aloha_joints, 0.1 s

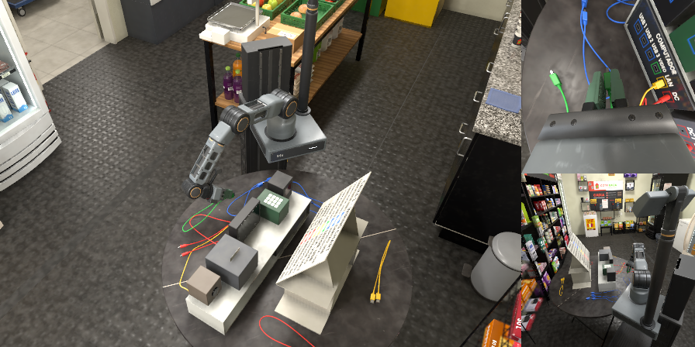R joints 62 68 67 19 99 -14, 309 -344 108, -7 83 -55, 84 35 41, 12. Torso joints 520. Base. Camera 1545 -642 1535, -66 24 -72, 33 94 1
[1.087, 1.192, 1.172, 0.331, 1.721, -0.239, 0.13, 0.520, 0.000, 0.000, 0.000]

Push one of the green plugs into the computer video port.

[1.117, 1.163, 1.232, 0.457, 1.689, -0.239, 0.00, 0.520, 0.000, 0.000, -0.001]
